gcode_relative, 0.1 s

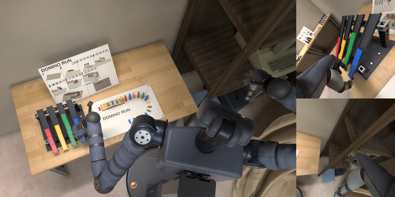R 350 -175 586, 0 0 -100, 100 0 0, 96, tips 15 -12 123, 21 106 124, 4 106 125, -13 107 122, -28 104 102. L 106 552 113, -8 -16 -98, 32 -94 12, 23, tips 15 -20 124, 15 -73 126, 6 -43 74, -10 -40 66, -22 -39 60. Base. Camera -185 245 1470, 39 -1 -92, 19 -98 9

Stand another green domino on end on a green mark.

T2 G91 G1 X-13.1 Y13.6 Z-4.8 A0.5 B3.3 C3.7 S23.5
